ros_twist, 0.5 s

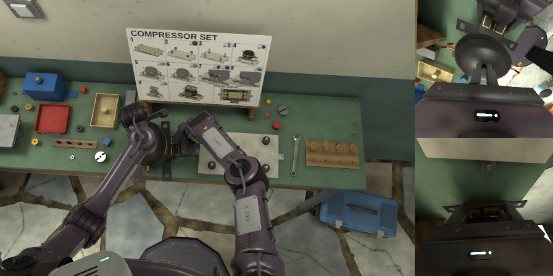R 545 8 34, -6 42 -90, -99 -13 0, 84. L 532 108 156, 0 0 -100, -93 -37 0, 11. Base. Camera 147 -127 1339, 32 2 -95, 6 -100 0

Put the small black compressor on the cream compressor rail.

right_twist: {linear: {x: 0.000, y: 0.000, z: 0.000}, angular: {x: 0.00, y: 0.00, z: 0.00}}
right_gripper: {position: 0.074}
left_twist: {linear: {x: 0.000, y: 0.000, z: 0.008}, angular: {x: 0.00, y: 0.00, z: 0.00}}
left_gripper: {position: 0.000}
cmd_vel: {linear: {x: 0.000, y: 0.000}, angular: {z: 0.000}}
